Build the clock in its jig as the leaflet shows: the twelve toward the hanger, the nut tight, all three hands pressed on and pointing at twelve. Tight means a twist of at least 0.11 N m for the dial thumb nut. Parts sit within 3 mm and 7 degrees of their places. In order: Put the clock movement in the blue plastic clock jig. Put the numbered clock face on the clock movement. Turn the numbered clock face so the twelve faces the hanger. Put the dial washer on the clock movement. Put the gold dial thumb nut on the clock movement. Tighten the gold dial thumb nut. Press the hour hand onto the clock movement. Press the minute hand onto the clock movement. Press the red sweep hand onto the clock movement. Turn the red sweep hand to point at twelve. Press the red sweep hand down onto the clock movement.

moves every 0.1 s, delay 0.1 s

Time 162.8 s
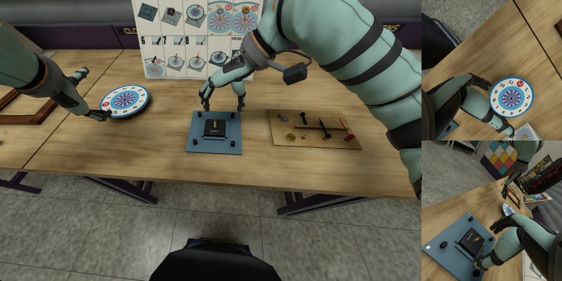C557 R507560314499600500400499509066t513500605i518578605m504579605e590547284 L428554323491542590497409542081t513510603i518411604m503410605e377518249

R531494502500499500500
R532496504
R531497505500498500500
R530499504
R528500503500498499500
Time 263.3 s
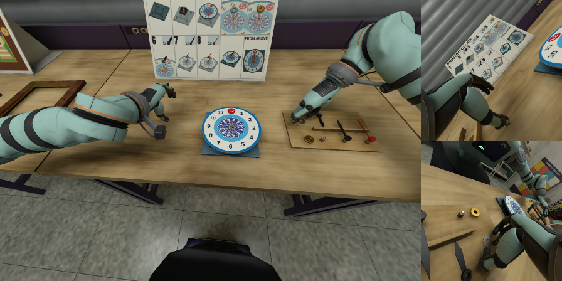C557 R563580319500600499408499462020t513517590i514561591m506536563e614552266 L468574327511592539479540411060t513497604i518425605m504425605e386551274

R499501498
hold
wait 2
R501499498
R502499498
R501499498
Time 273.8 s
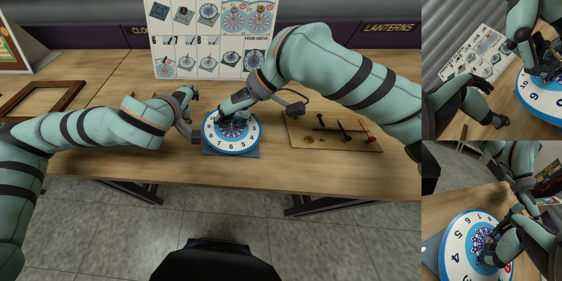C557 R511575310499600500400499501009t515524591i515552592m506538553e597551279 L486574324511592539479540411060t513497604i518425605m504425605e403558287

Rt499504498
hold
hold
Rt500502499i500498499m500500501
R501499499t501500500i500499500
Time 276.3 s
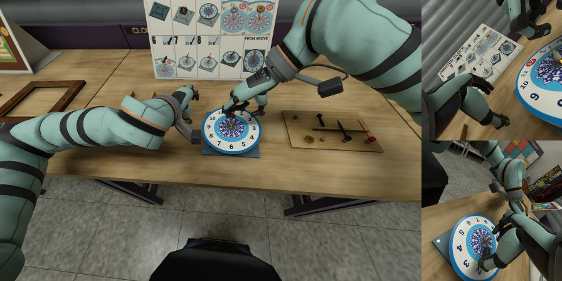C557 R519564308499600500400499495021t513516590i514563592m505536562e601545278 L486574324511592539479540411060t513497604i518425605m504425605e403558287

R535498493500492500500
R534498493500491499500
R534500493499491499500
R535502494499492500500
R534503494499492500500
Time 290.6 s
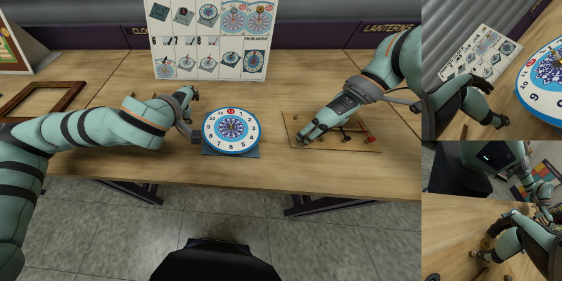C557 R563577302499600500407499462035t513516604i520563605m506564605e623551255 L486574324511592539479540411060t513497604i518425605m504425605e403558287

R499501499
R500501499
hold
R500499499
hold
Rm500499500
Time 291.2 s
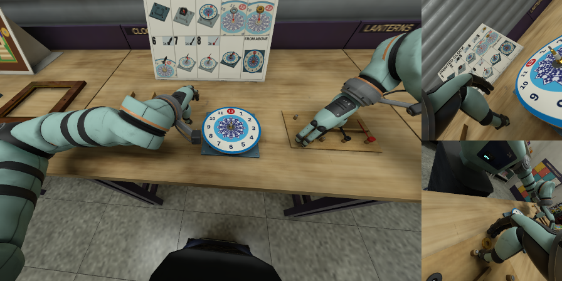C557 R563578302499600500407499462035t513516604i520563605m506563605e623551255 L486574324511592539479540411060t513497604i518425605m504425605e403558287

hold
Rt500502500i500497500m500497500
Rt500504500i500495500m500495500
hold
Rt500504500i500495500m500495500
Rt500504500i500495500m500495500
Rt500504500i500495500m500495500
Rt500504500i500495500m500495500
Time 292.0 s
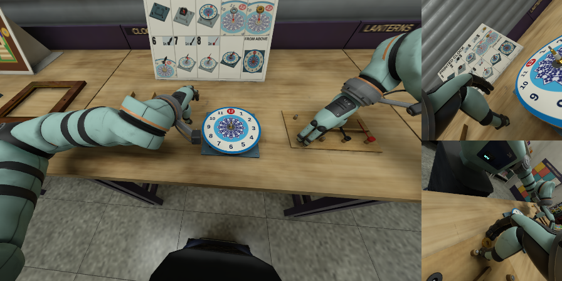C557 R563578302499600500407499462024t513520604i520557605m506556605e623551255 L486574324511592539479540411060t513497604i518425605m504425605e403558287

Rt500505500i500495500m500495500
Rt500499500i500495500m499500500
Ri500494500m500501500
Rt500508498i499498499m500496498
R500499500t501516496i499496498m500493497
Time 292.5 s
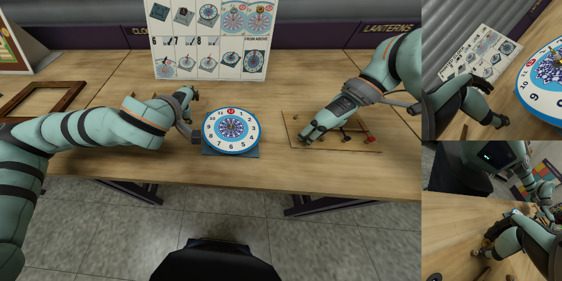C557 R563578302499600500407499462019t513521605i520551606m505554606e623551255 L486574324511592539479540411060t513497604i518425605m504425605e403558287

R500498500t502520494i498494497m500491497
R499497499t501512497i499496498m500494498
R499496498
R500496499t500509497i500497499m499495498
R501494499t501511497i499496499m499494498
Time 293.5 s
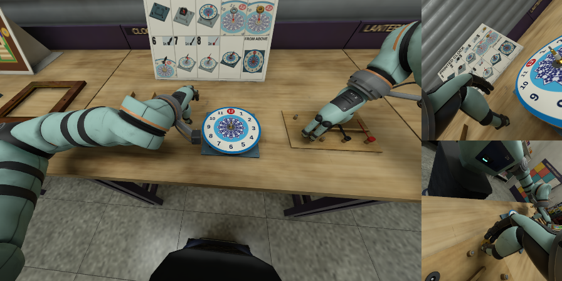C557 R563574302499600500407499462010t514527604i519548605m505551605e623549255 L486574324511592539479540411060t513497604i518425605m504425605e403558287

Rt501514495
Rt501515495m500492497
R498496499500501500500
R496493500500502500500
R494490500500503500500
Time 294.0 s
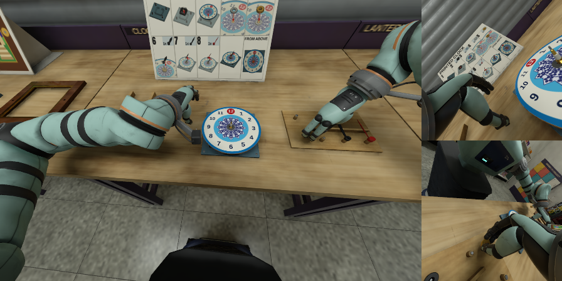C557 R563574302499600500407499463009t513527604i520548605m506550605e623549255 L486574324511592539479540411060t513497604i518425605m504425605e403558287

R492487500500504500500
R488486501500505500500
R485487501500506500500
R482489501500505500500
R481490502501505500500
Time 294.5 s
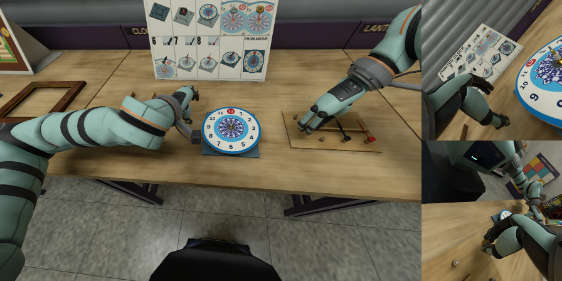C557 R557568303500600499404499471009t513527604i520548605m506550605e621547258 L486574324511592539479540411060t513497604i518425605m504425605e403558287

R480491502501505500500
R480492502500504501500
R480493502500504501500
R479493502500505500500
R478494502500505500500
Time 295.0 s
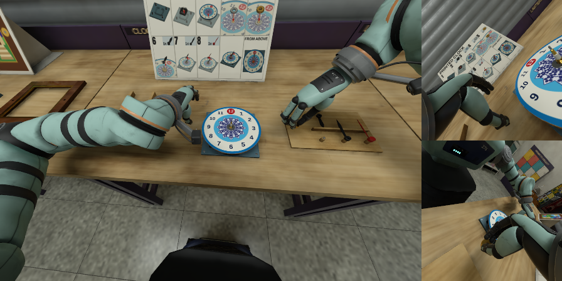C557 R547564304499600500402499479009t513527604i520548605m506550605e617546263 L486574324511592539479540411060t513497604i518425605m504425605e403558287

R478495502501504500500
R478496502501504501500
R480497502500504501500
R480498501500504500500
R479498501501504500500
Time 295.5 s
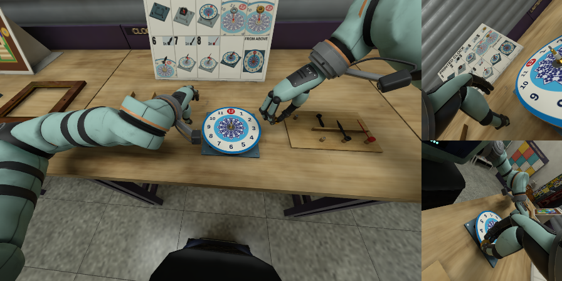C557 R535563306499600499401499487009t513527604i519548605m506550605e611545270 L486574324511592539479540411060t513497604i518425605m504425605e403558287

R479497501501504501500
R479497502500503501500
R479498502500503500500
R480498502500504500500t502516494m499493497
R480498502500504500500
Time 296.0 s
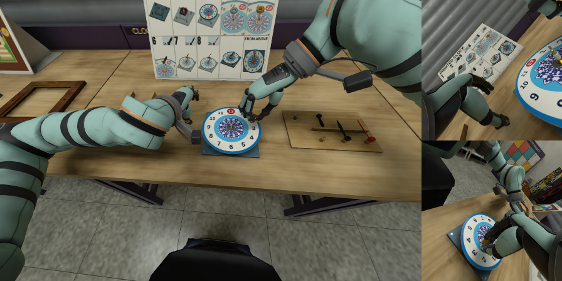C557 R523562308500600500400500494009t513527604i519547605m506550605e604545275 L486574324511592539479540411060t513497604i518425605m504425605e403558287

R480499501501503500500
R482499501501503501500
R485500501
R489500500500501500500
R493500499500501500500
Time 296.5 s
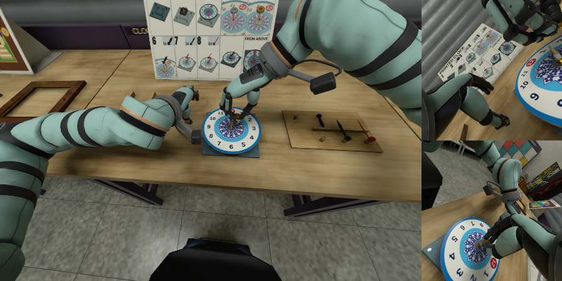C557 R513563309499600500400499499009t514528604i520548605m505550605e597544280 L486574324511592539479540411060t513497604i518425605m504425605e403558287

R496499499
hold
hold
hold
hold
R501499499500502500500
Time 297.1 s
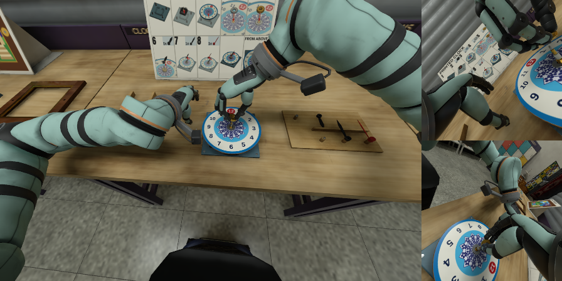C557 R511563309499600500400499500009t514528604i520548605m505550605e596544280 L486574324511592539479540411060t513497604i518425605m504425605e403558287

R501499499500504499500
R500499499500505498500
R499499499499507497500
R499499500498509496500
R500498500498511496500
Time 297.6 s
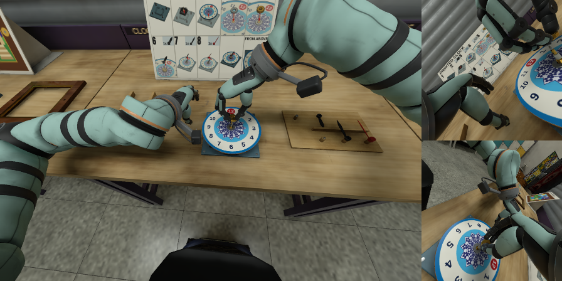C557 R511563309503600498401503510009t514528604i520548605m505550605e596543280 L486574324511592539479540411060t513497604i518425605m504425605e403558287

R500499500499511495500
R499500500499511495500
R499500500499511496500
R499499500499511496500
R499499500499512496500
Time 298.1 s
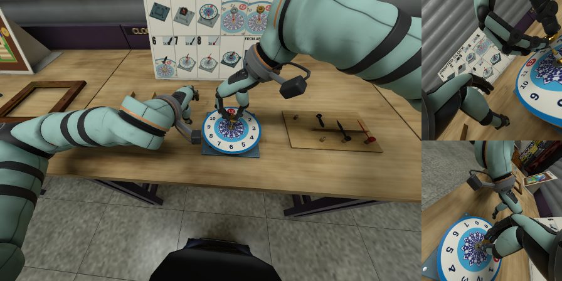C557 R511564310511599494406512531009t514528604i520548605m505550605e595537281 L486574324511592539479540411060t513497604i518425605m504425605e403558287

R499500500498512495500
R499500500498511495500
R500499500499511496500
R500499500499511496500
R500500500499511496500
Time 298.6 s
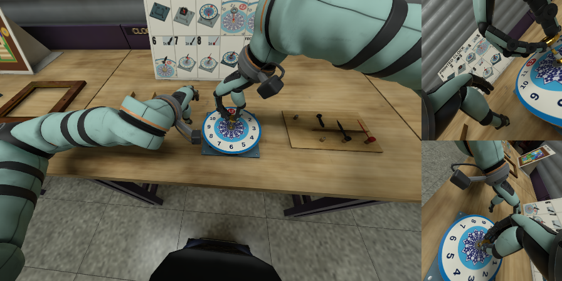C557 R511565311517598488416521550009t514528604i520548605m505550605e592531281 L486574324511592539479540411060t513497604i518425605m504425605e403558287

R500499500499510496500
R500498500499508496500
R500499500499506497500
R500499499500504499500t500516494i499496498
hold
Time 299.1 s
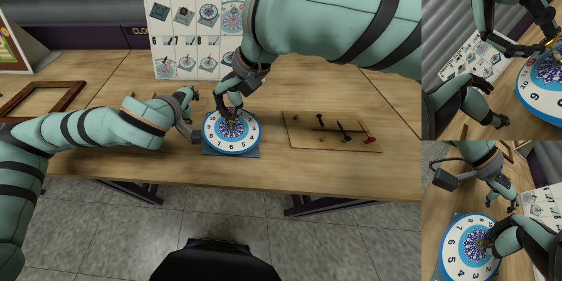C557 R511565311521596483426528562009t514528604i520548605m505550605e589526282 L486574324511592539479540411060t513497604i518425605m504425605e403558287

R500498499500500500500
hold
hold
R500499498502500500500
R500499498503500501500
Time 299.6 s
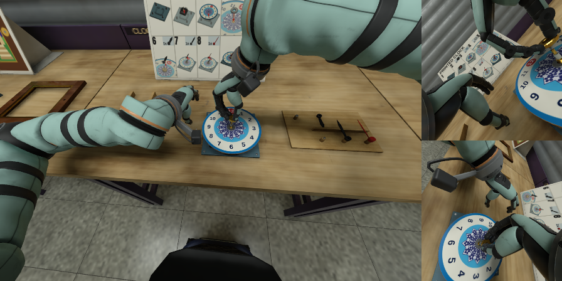C557 R511565311521596483427527562009t513528604i519548604m505551605e589526282 L486574324511592539479540411060t513497604i518425605m504425605e403558287

R500498497504500501500
R500498497503500501500
R499499498502500501500
R499501498
R500501499
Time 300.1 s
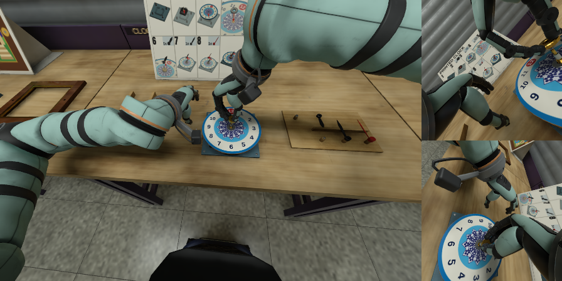C557 R511565311520597488426523564009t513528604i519548604m505551605e590526281 L486574324511592539479540411060t513497604i518425605m504425605e403558287

R500501499
R500502499
R501503499
R501503499
R501502499
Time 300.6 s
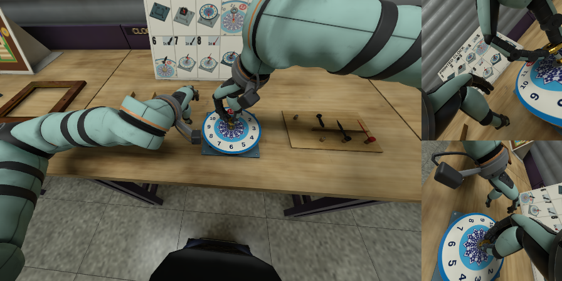C557 R511567311520597488426523564009t513528604i519548604m505551605e591528281 L486574324511592539479540411060t513497604i518425605m504425605e403558287

R500501499
hold
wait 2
R500499499
R499500499
R499500498
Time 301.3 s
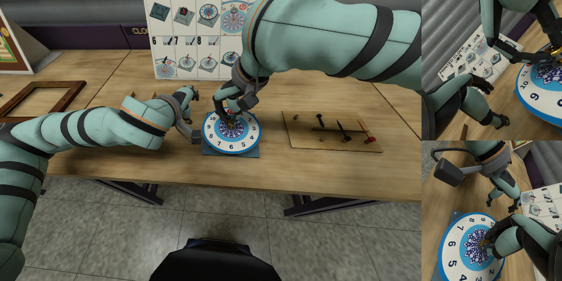C557 R511568311520597488426523564009t513528604i519548604m505551605e591528282 L486574324511592539479540411060t513497604i518425605m504425605e403558287

R499500498
R500500498
R500501498
R500502499
R501502499
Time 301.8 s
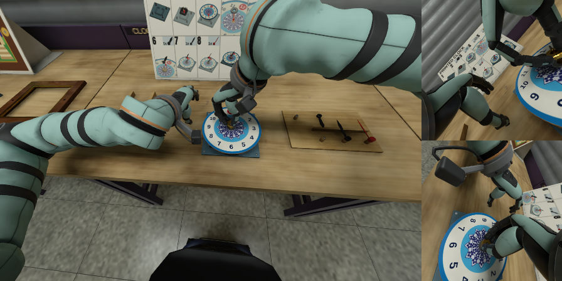C557 R510569311520597488426523564009t513528604i519548604m505551605e590529282 L486574324511592539479540411060t513497604i518425605m504425605e403558287

R501501498
R501501498t502516493i499497499
hold
R500500499
hold
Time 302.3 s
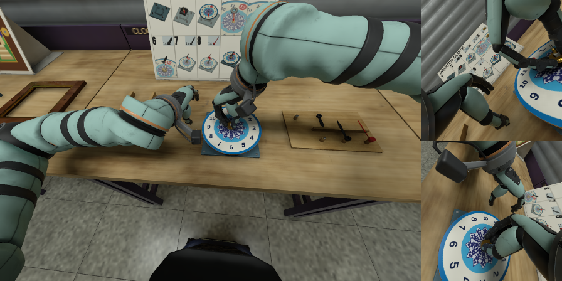C557 R510571311520597488426523564009t512528604i519548604m505551605e591530282 L486574324511592539479540411060t513497604i518425605m504425605e403558287

hold
hold
Rt501508498i500498500m500495499
Rt501500500i500500501m500499500
Rt500499500i500501500m500501500
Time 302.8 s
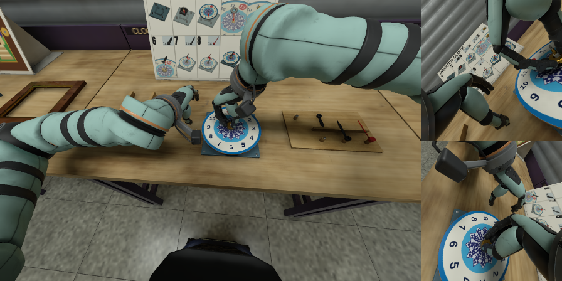C557 R510571311520597488426523564010t512528603i519549605m505552606e591530282 L486574324511592539479540411060t513497604i518425605m504425605e403558287

Rt500498500i500502500m500502500
Rt500497500i500503500m500502500
Rt500497500i500503500m500503500
R500498499t500491500i500510500m500509499
Rt501489501i500512500m500511499
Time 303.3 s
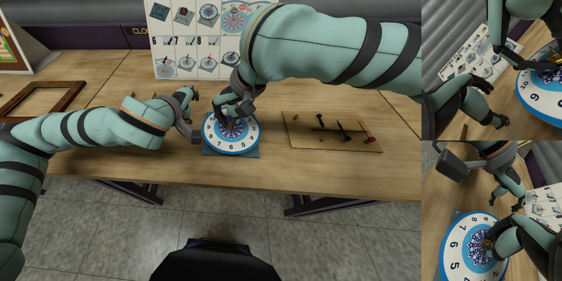C557 R510571311520597488426523564017t512525603i519552605m505556606e591530282 L486574324511592539479540411060t513497604i518425605m504425605e403558287

Ri501510500m500508500
Ri501506500
hold
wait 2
R501498499
R502499498501498502500
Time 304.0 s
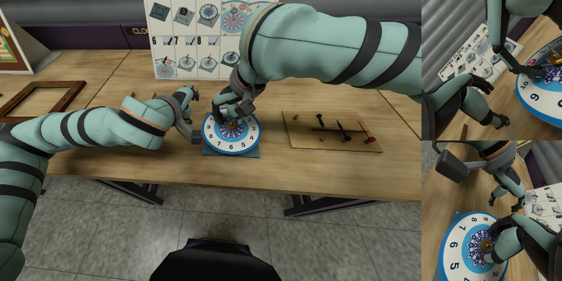C557 R510571311520597488426523564038t513514604i520564605m505565605e591530282 L486574324511592539479540411060t513497604i518425605m504425605e403558287

R503500498503495506500
R503501498505492509500
R504500498505491509500
R504500497505492509500
R503500497505492510500
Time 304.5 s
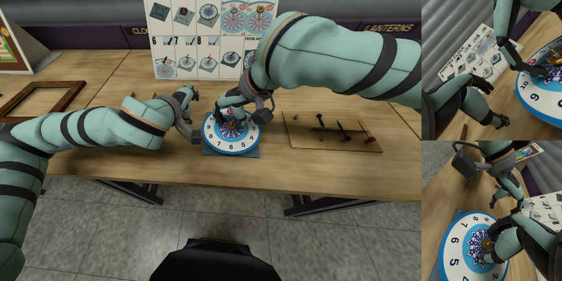C557 R511572310510599495418511556038t513514604i520564605m505565605e597536280 L486574324511592538479540411060t513497604i518425605m504425605e403558287

R502499498503489508500
R501498499501484503500
R500499499500476500500
R500499499500466500500
R500498500500461500500e483517510
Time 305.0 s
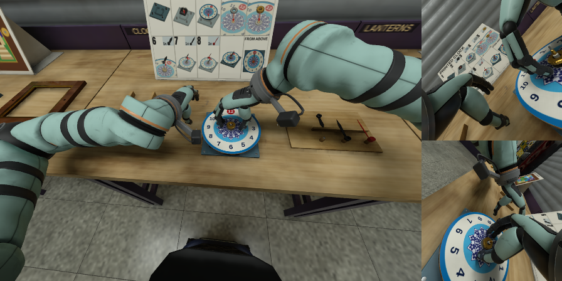C557 R511572310500600500405500531038t513514604i520564605m505565605e601544277 L486574324511592539479540411060t513497604i518425605m504425605e403558287

R501499500499459500500
R500499499500458500500
R500498499500459500500
R499498499500464499500
R499499499500472499500
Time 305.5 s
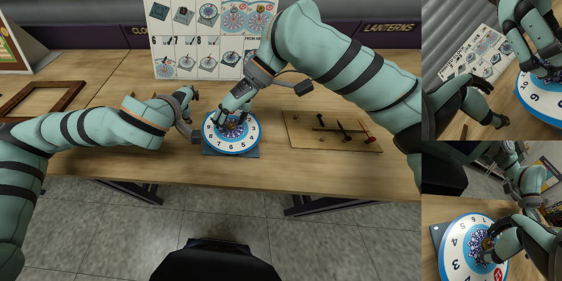C557 R512572309499600499410499456038t513514604i520565605m505565605e590548283 L486574324511592539479540411060t513497604i518425605m504425605e403558287

R500499499501482499500
R501499499501492500500
hold
hold
hold
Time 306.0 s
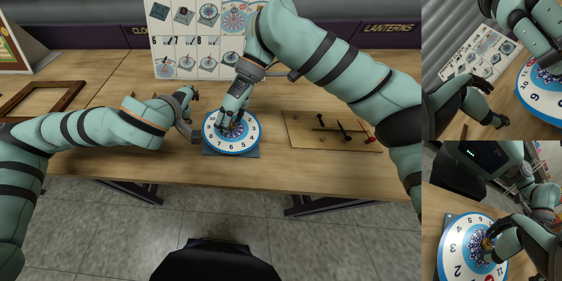C557 R512572309499600499427499432038t513514604i520565605m505565605e583547286 L486574324511592539479540411060t513497604i518425605m504425605e403558287

hold
R501498499
R502498500
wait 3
Rt500506500i500495500m501495500
hold
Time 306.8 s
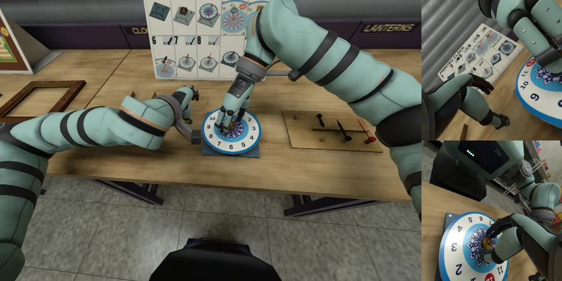C557 R512572309499600500426499432038t513514604i520564605m505565605e584547286 L486574324511592539479540411060t513497604i518425605m504425605e403558287

Rt500505500i500495500m500494500
Rt500504500i500495500m500494500
Rt500504500i500495500m500494500
Rt500504500i500495500m500494500
Rt500504500i500495500m500497500
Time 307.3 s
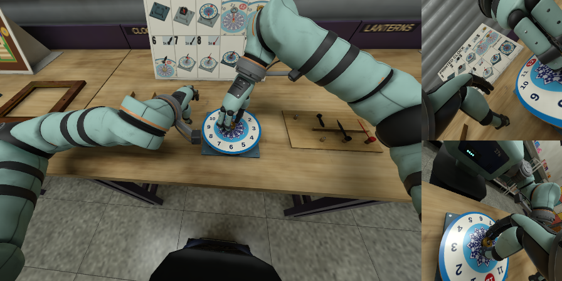C557 R512572309499600500426499432021t513522605i520556605m506556606e584547286 L486574324511592539479540411060t513497604i518425605m504425605e403558287

Rt500504500i500495500m500500499
Rt500499500i500495500
Rt500504499i499499500m500496499
Rt500510497i499497498m500493498
Rt501513496i499496498m500493498
hold
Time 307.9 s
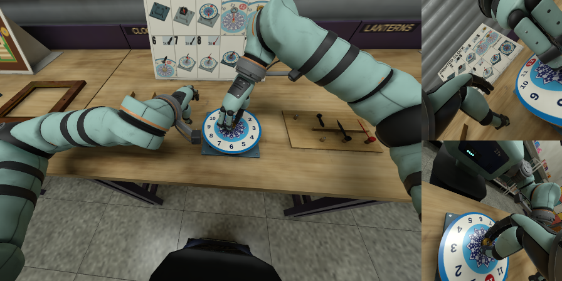C557 R512572309499600500426499432016t513524604i520552605m506554605e584547286 L486574324511592539479540411060t513497604i518425605m504425605e403558287

Rt501512497i499495499m499493498
R500498499500501500500
R500498499500507500500m499492497
R500499499500516500500t501512496i499495498
R501499499500525500500t500513496
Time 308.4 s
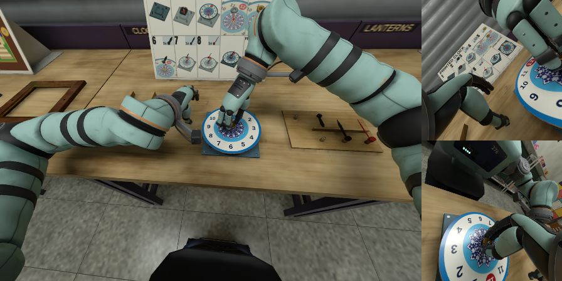C557 R512572309499600499421499438015t513525604i520551605m505554606e585547285 L486574324511592539479540411060t513497604i518425605m504425605e403558287

R501499499500532500500
R500498499500535500500t500514496m500491497
R500498499500535500500t500515495i499494498m500490496
R500499499500535500500
R500499499501536500500
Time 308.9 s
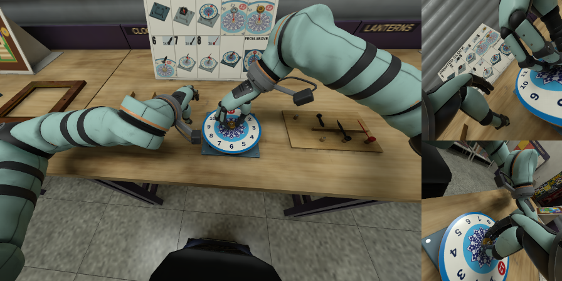C557 R512572310500600500400500495015t513525604i520551605m505554606e596547280 L486574324511592539479540411060t513497604i518425605m504425605e403558287

R501498500501535500500
R501498500500535501500
R501498499500536501500
R501499499500536500500
R501499499500535500500e494485503
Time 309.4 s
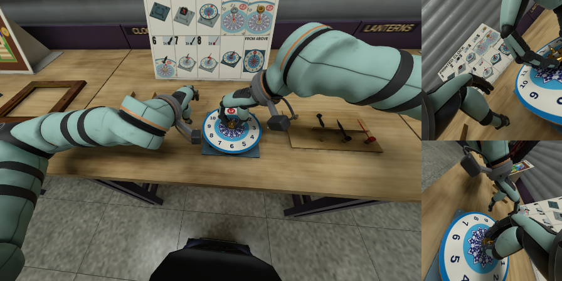C557 R512572311499600500419499558014t513526604i520551605m505554606e602540277 L486574324511592539479540411060t513497604i518425605m504425605e403558287

R501499499501534500500
R502499499501528499500
R502498499500520499500
R502499499500511499500
hold
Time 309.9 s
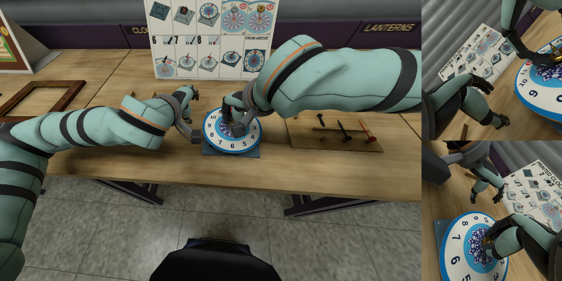C557 R512571311499600501455499589014t513526604i520551605m505554606e598531278 L486574324511592539479540411060t513497604i518425605m504425605e404558287

R502499499500501500500
hold
hold
R501500499t500511497i499495499m500492497 L499497499500501500500
Rt500504499i500498500m500497499 L497497498500502500500
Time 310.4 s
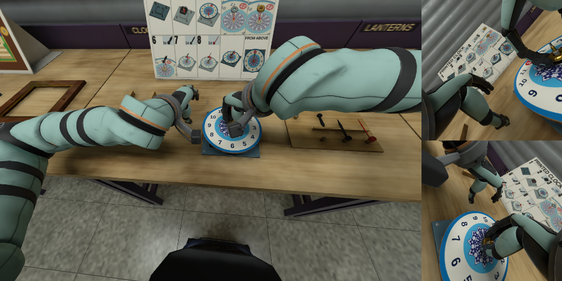C557 R512571311499600501459498591014t513526604i520551605m505554606e597530278 L486574324511592538479540411060t513497604i518425605m504425605e404558287

Rt500499500i500501500m500501500 L495497498500503500500
R502499499500498499500t500499500m500501500 L493496498500505500500
R502499499500489499500t500498500i500502500m500502500 L491494498500506500500
R502499499499478499500t500498500i500502500m500502500 L490494498500507500500
R502500498499465499500t499494500i500506500m500505500 L490494498500507500500
